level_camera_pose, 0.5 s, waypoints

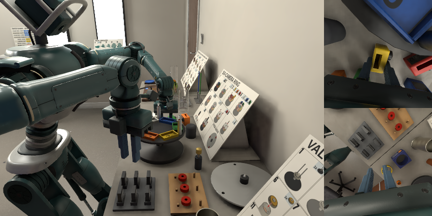R -85 307 459, 0 100 0, 87 0 -48, 24. L 10 470 945, 0 100 0, -100 0 5, 29. Base. Camera 505, -1 37 93, 100 2 0
R479577365500600500587500452024 L503618486500600500400500505029 B500500500

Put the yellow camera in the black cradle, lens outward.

R479577365500600500588500452024 L502587483500600500410500457020
